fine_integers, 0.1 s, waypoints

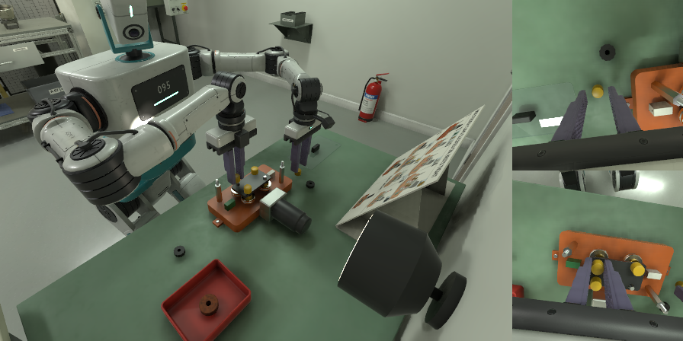R 391 -45 100, 0 0 -100, 29 96 0, 21. L 513 158 40, 0 0 -100, -29 -96 0, 38. Base. Camera 692 -508 575, -35 69 -64, 89 45 -1
39085,-4490,10000,4591,31072,14,2088,51333,15795,4001,-31070,4567,-66,3788,0,0,0

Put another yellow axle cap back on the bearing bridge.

39078,-4441,9796,4478,31038,-24,0,51401,15839,3978,-31076,4746,6,3788,1,2,4
